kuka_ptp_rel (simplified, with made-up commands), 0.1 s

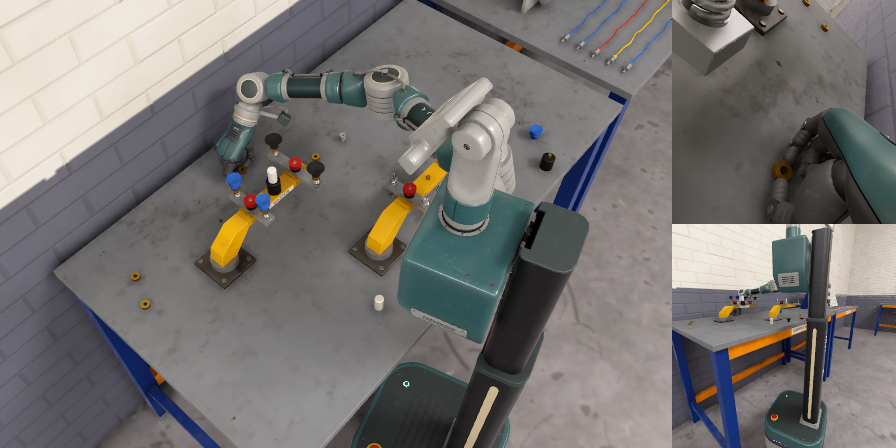R joints 73 36 -83 50 118 -67 -77, 652 -189 855, 0 0 -100, 18 98 0, 6, tips 18 31 106, 18 61 107, 6 44 71, -10 40 63, -21 39 56. Torso joints 694. Base. Camera -67 661 2155, 27 -51 -82, -89 -45 -2

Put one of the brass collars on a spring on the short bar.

PTP_REL {A1 0.89, A2 0.88, A3 0.32, A4 1.51, A5 -0.21, A6 -1.20, A7 0.67}
GRIP(0.0)
SET_little({little_x -0.4, little_y 0.1, little_z -1.7})
